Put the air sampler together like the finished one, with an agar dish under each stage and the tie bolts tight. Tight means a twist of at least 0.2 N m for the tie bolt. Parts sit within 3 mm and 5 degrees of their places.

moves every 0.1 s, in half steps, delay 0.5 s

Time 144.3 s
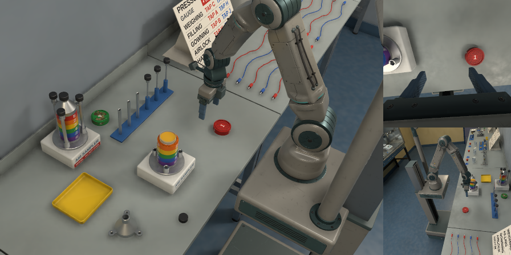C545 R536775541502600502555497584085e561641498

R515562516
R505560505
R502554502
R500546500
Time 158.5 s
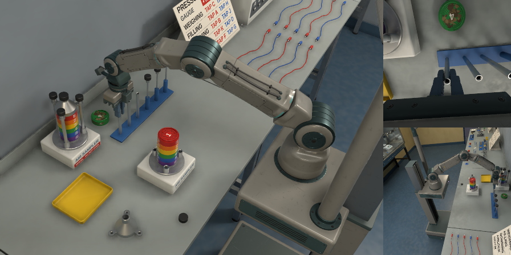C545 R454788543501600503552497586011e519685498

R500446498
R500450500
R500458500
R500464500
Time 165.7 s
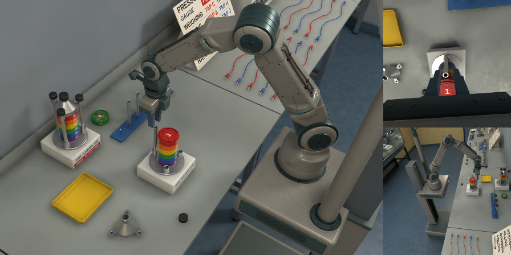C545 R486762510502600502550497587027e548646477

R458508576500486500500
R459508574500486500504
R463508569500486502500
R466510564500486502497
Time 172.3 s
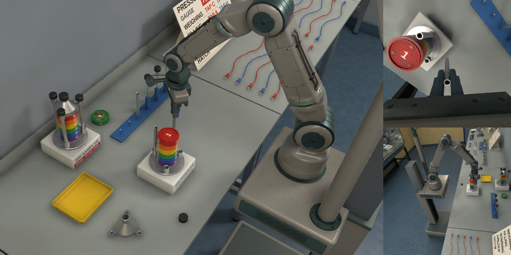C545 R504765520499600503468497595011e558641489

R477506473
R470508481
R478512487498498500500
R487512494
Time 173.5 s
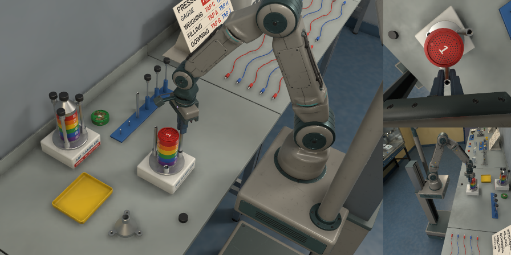C545 R510768505499600502452498588011e561639485

R500506500
R500506500
R500508500
R500508500
hold
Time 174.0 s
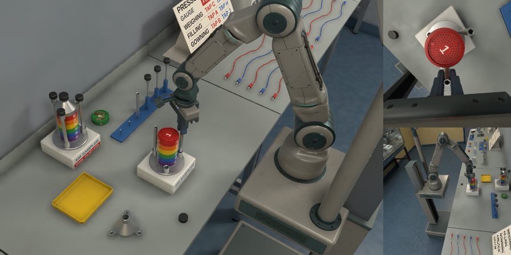C545 R510769505499600502452498588011e561639485

hold
hold
R502502500
R502506500
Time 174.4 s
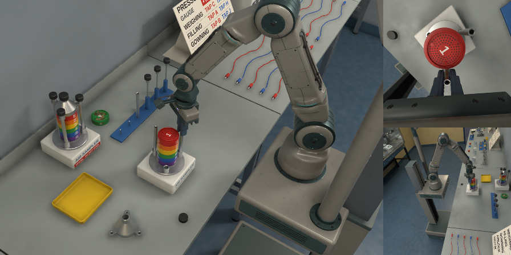C545 R510770505499600502452497588011e559639485

R500506500
R500506500
R500506500
hold
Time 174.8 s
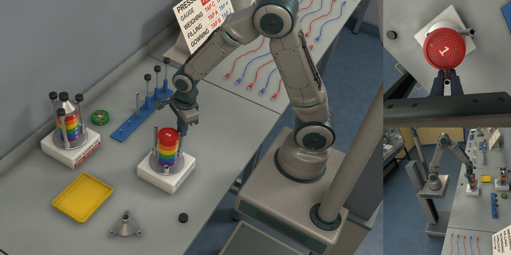C545 R510771505499600502452498588011e559640485

R502504500
R502504500
hold
hold
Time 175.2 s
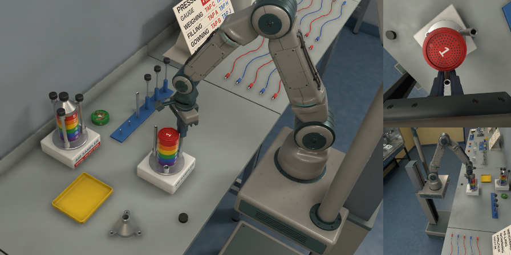C545 R510772505499600502452498588011e558640485

hold
R502500500500500500514
hold
hold
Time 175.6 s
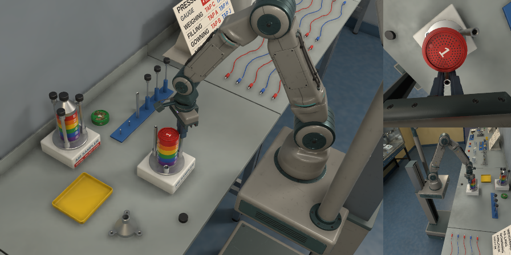C545 R510773505499600503452497588011e558641486

hold
hold
hold
R500492500
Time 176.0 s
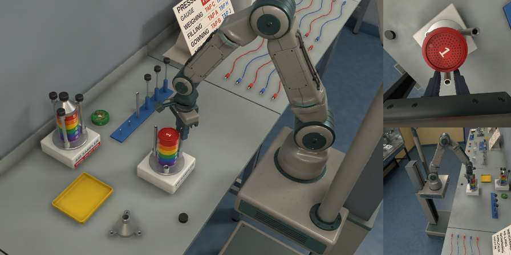C545 R510773505499600503452497588025e557641486

R500480502
R500468502e520488485
R498458502500502500500
R493454507500506500500
R487454520500510500500
R479470534500516500500
R471488543500524498500
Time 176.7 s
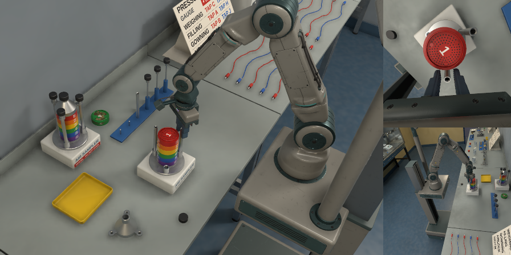C545 R510770505499600503452497588025e559640485

R465500548500528498500
R464504551500526500500
R466506550500526502500
R468506550500528500505
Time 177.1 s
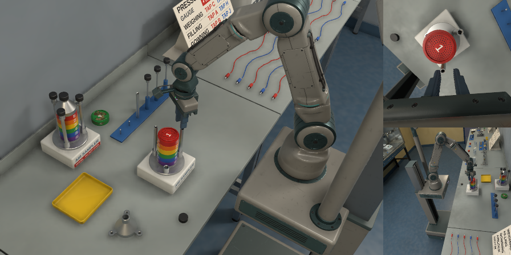C545 R508761508499600503457497590025e564637483

R466504550500528500500
R464504551500526500500
R466504550502526500497
R466504550502528500500
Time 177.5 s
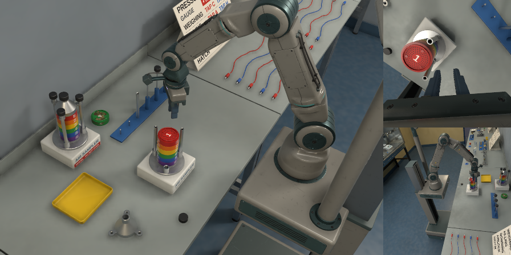C545 R501761518500600502475498597025e559640486

R465504548500528502500
R466504550500528502500
R466504552500526500500
R466504550500526500500
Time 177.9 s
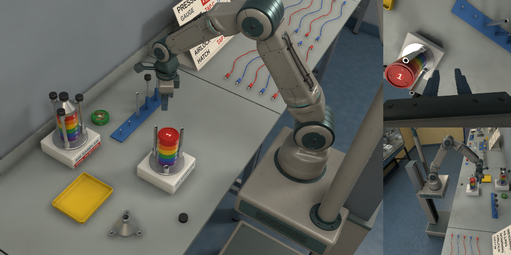C545 R493762529501600502495498600030e551645490

R466506550500528500500
R466504550500528502505
R466504550500526502500
R466504550500526500497
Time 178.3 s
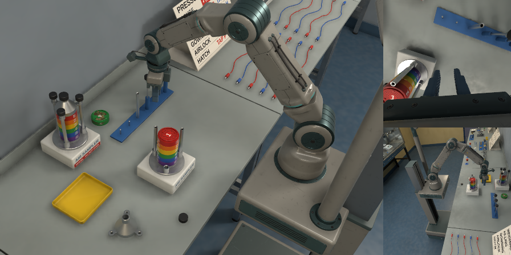C545 R486762540501600503515497599027e544651494

R467504548500526500500
R471506545500524500500
R474510539502522500500
R477520534502518502500
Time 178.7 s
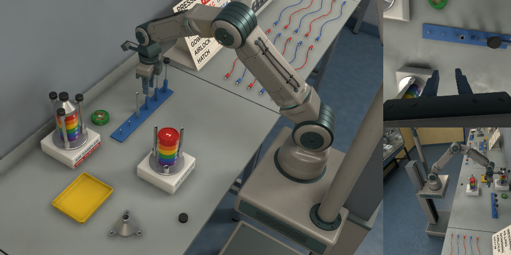C545 R478763551502600502535498594032e538659499

R484534523500512502500
R490544516500508500500e481536509
R495548507500504500504
R496544501
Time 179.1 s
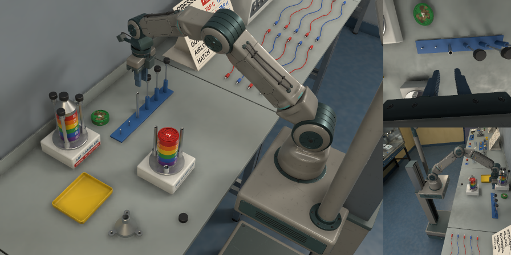C545 R472764562502600502551497586029e532668505

R500536500500500500497
R502528502
R500522500
R500518498
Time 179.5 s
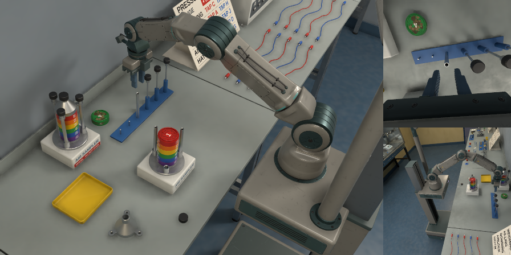C545 R469772566503600502559497581032e528676509

R500510500
hold
hold
hold
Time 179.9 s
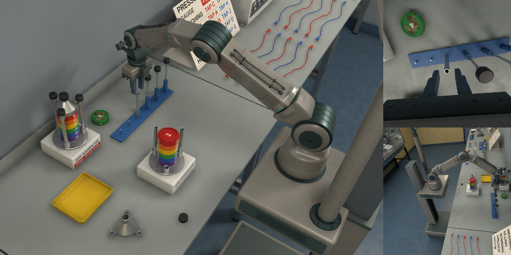C545 R469779566503600502559497581030e526681510

R500508500500500502503
R500516500500500502495
R500524500
R500526500500500500492
R500522500
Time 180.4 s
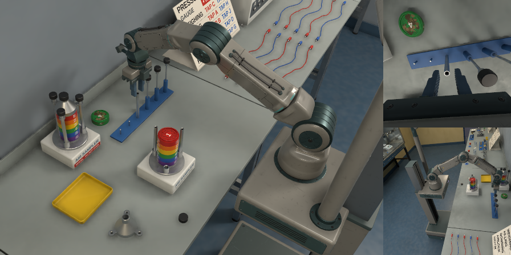C545 R469781566503600502559497581030e526682510

R502516500
R500514500
R500512500
R500508500
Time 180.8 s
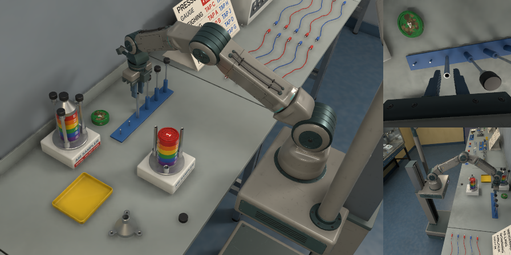C545 R469784566502600502559498581025e525683511

R500502500500500500503
hold
R500500500500500500474
hold
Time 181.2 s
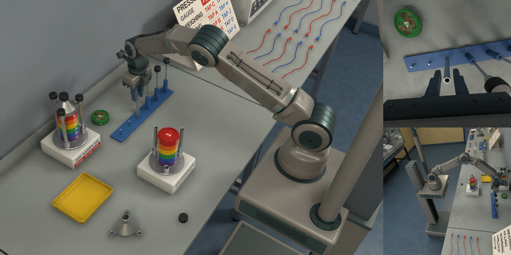C545 R469788566502600502559498581023e524685511

hold
hold
hold
hold
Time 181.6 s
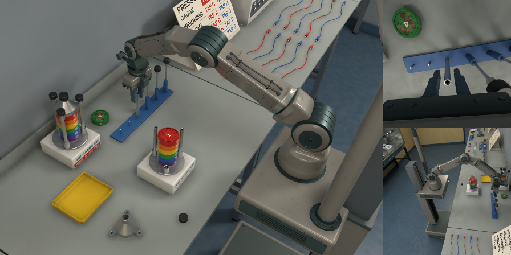C545 R468789566502600502559498581026e524686512

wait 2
R500494500
R500488500
R500480500
R500472500
R500460500
R500452498
R501440494500502500500
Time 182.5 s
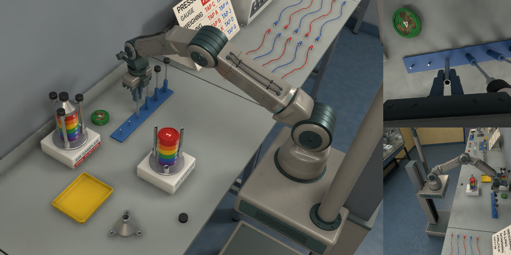C545 R468789566502600502559498581011e524686512

R500434486
R499442470500506500500
R500456451500510498500
R500474441500514498500
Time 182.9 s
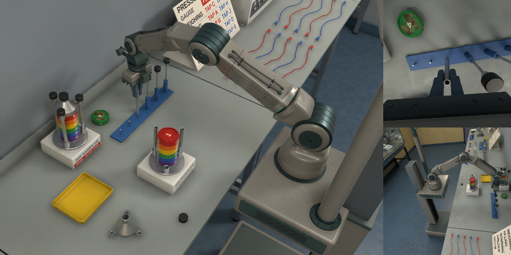C545 R468783566502600502559498581011e525682511

R501488435500514500500e502472449
R501496433500516500500
R501496433500516500500
R501496433500514500500
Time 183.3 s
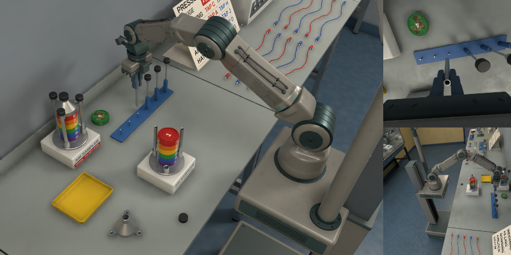C545 R468771563502600502561498579011e528675507

R501496433500514500500
R499496433500516498500
R499494435500516498500
R501496435498514500500
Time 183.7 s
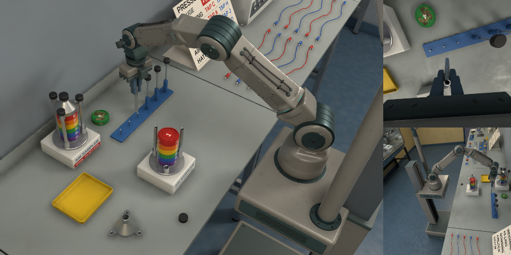C545 R469767550502600502569497573011e529668497

R501496433498514500500
R501494433500514500500
R499494435500514500500
R499494435500516500500
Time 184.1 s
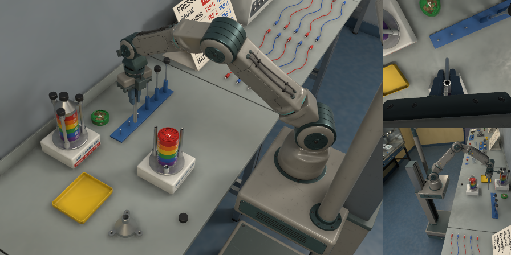C545 R469766536502600502577497564011e531664487

R501496433500516500500
R503496433500516500500
R508496436500516500500e513490453
R515496441500518500500
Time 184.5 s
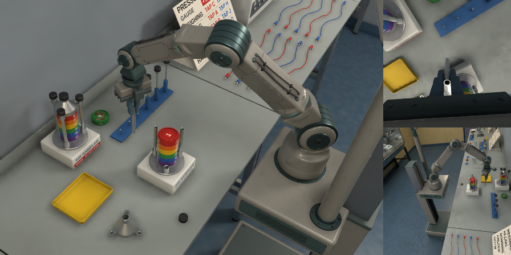C545 R469765521503600501583497556011e533660478

R521498446500520500500
R531498452500522500500
R536498460500522500500
R541500463500524498500
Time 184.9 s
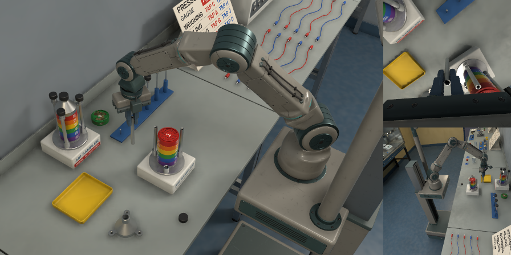C545 R469764507503600501589497545011e535657470

R541502463500524498500
R542502463500524500500
R542500463500522500500
R543500467500522500500
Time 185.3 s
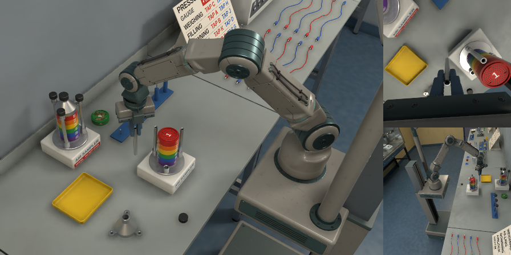C545 R474764496502600501595498532011e540654461

R543500477500520500500
R544502495500516498500
R542502511500510498500
R536504522
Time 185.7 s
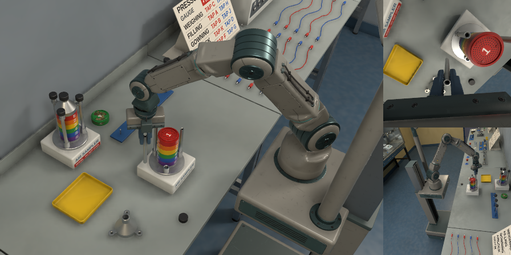C545 R483764488503600500599497515011e546650456

R529506526
R520508521
R515510516500500500500
R508510509
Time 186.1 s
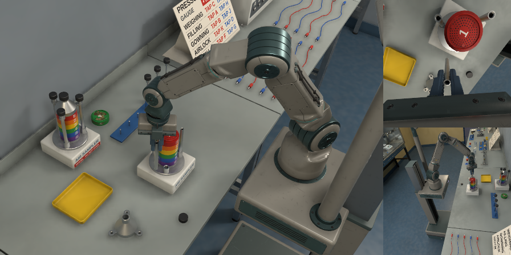C545 R492764483503600500600497500011e552646453

R503510506
hold
hold
R502500500
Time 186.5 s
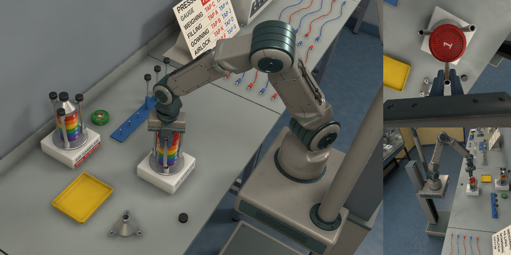C545 R499766488503600499600497498011e554644456

hold
hold
R500502500
R500504498
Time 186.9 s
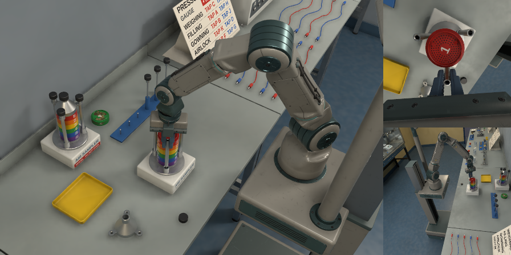C545 R500768489503600500600497498011e553645457

R500506498
R500506500
R500506500
R500506500
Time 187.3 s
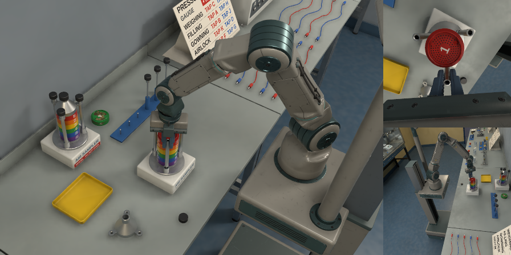C545 R500768489503600500600497498011e553645457

R500506500
R500506500
hold
hold
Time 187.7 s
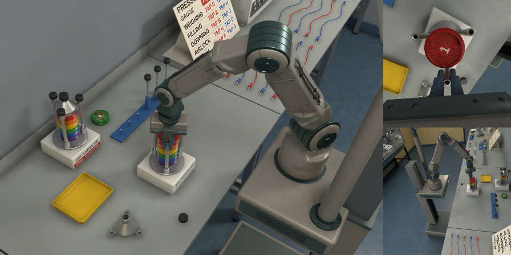C545 R500769489503600500600497498011e552645457

hold
R502504500
R502508500
R500510500
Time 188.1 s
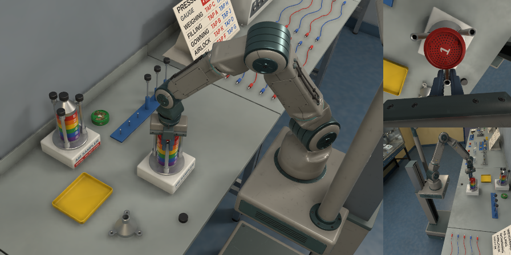C545 R500770489503600500600497498011e551646457

R500508500498500500500
R500506500
R500506500
hold
R500504500
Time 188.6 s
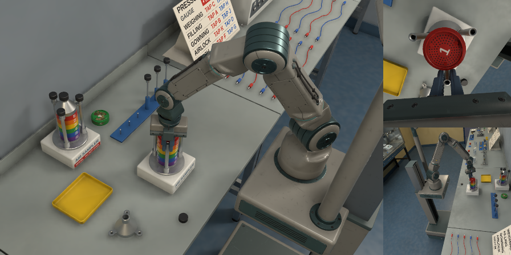C545 R500771489503600500600497498011e551646457

hold
hold
R500502498500500500514
R500502498500500500513
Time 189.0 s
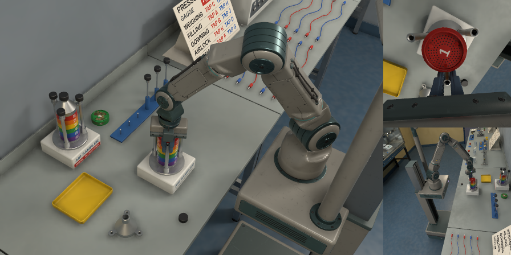C545 R500773489503600499600497498011e550647457

hold
hold
R500500502
hold
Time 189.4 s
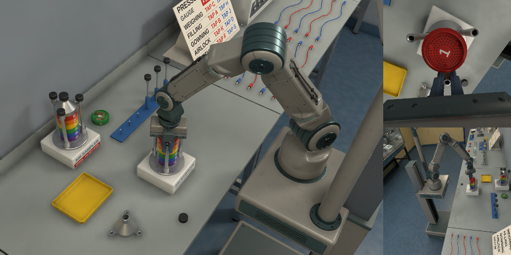C545 R500773489503600499600497498011e549647457

hold
hold
R500490500
R500480500
R500468498
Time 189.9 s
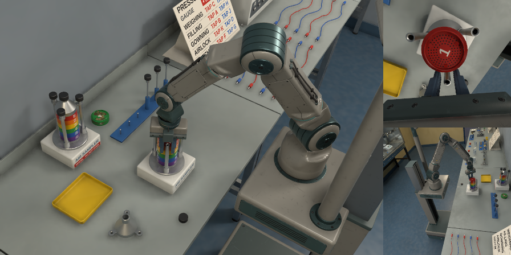C545 R500773489503600499600497498024e549647457

R499460494500500500505
R489458482e526488484
R480464465
R465482445500498500500
R454500431500498500505
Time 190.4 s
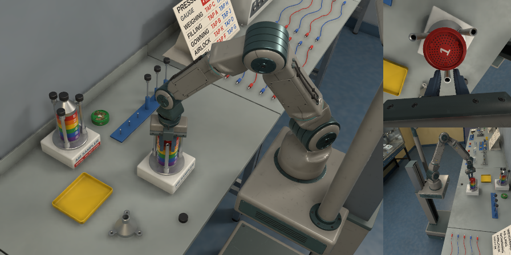C545 R500770489503600499600497498024e551646457

R451518425500498500500
R451528423500498500503
R451536425500498500500
R451540427500496500503
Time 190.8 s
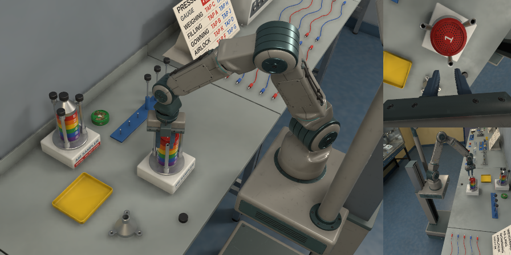C545 R496762483502600499600498498029e556644455

R454542429
R456540428
R459538436500498502500e471548460
R462540443500498502504
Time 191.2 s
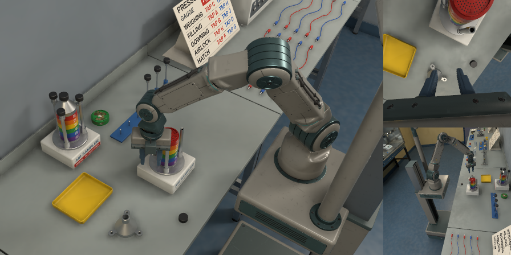C545 R486766467503600499600497500037e551649447

R470546454
R478552467498498500500
R487552484
R493550495
